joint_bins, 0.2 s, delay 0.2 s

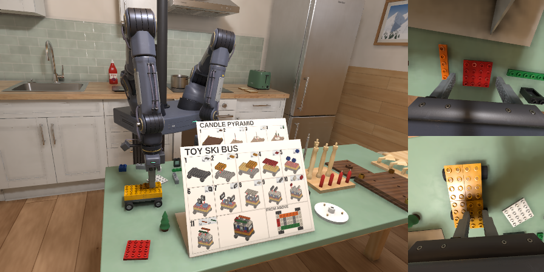R joints 9 46 -21 113 -13 15 107, 383 -337 828, 0 0 -100, -88 47 0, 25. L joints -37 68 -9 115 -49 11 60, 323 5 797, 0 0 -100, -37 -93 0, 81. Torso joints 595. Base. Camera 1043 -766 1298, -65 68 -34, 70 71 6

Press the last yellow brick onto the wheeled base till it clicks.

129 128 128 128 129 128 128 0 128 128 128 128 128 128 128 189 128 128 128 128
